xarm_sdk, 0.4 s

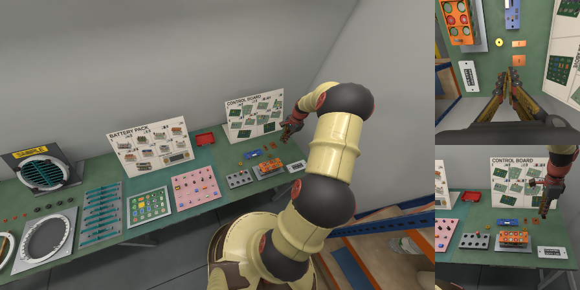R 614 -265 128, -1 1 -100, 96 28 -1, 1. Base. Camera 50 184 941, 55 -3 -83, -5 -100 0
arm.set_servo_cartesian([614.0, -265.2, 127.9, -179.6, -0.6, 106.0])
arm.set_gripper_position(7)
base.move(0.0, 0.0, 0.0)

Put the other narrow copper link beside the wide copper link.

arm.set_servo_cartesian([663.6, -289.7, 81.0, -180.0, -0.2, 106.0])
arm.set_gripper_position(0)
base.move(0.2, 0.1, 0.0)
